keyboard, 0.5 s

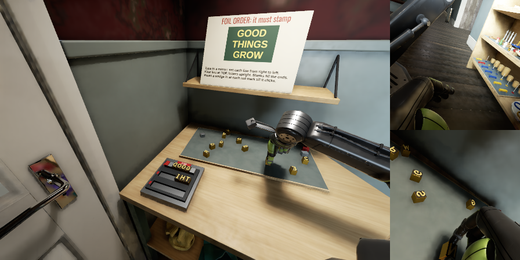R 280 380 431, -1 100 1, 46 0 89, 8, tips 14 30 123, 18 63 125, 7 45 63, -10 42 56, -22 42 51. L -308 896 -330, -18 56 -81, -96 6 26, 96, tips 15 12 123, 21 -106 124, 4 -106 125, -13 -107 122, -28 -104 102. Base. Head -26 31. Camera 1297, 0 51 86, 100 0 0

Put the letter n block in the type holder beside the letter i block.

R> a107 r16 s15 q2 x8 thumb 0 -2 1 index 0 1 1 ring -1 2 -1
